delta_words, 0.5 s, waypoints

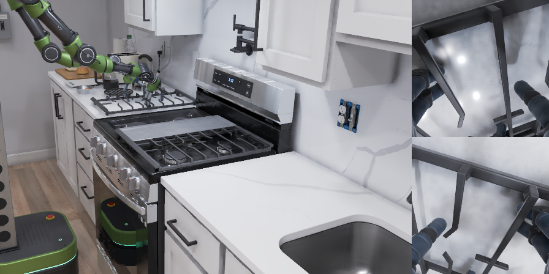R -262 694 2507, 3 95 30, -66 24 -71, 82, tips 0 -50 145, 12 50 146, -12 48 147. L -383 694 2602, 27 95 -14, 95 -25 17, 82, tips 0 50 146, 12 -50 147, -12 -49 147. Base. Camera 725, 1 34 94, 100 -3 0

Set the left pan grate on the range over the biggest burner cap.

R down 2 tipaway 0 close 25t500513500i500487500m500487500 L right 1 down 2 tipaway 0 close 23t500488500i500513500m500513500
